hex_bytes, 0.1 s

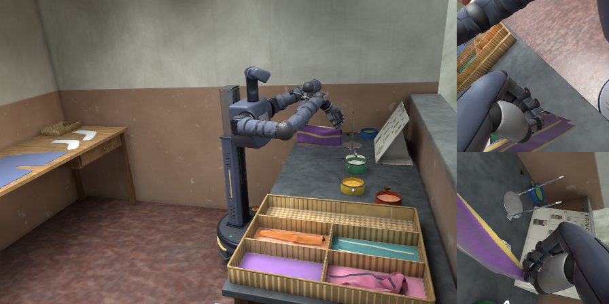R 567 628 1999, 37 91 -20, 49 -1 87, 0, tips 16 36 123, 21 48 125, 4 46 125, -13 47 122, -28 49 110. L 377 624 2094, -1 100 -1, 51 2 86, 0, tips 16 -35 123, 21 -49 125, 4 -47 125, -13 -47 122, -27 -49 109. Base. Camera 1630, -3 34 94, 100 8 0

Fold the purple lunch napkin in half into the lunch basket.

800800800800800800FFF800800800800800800800800800800800800800800800800800800800800800FFF800800800800800800800800800800800800800800800800800763
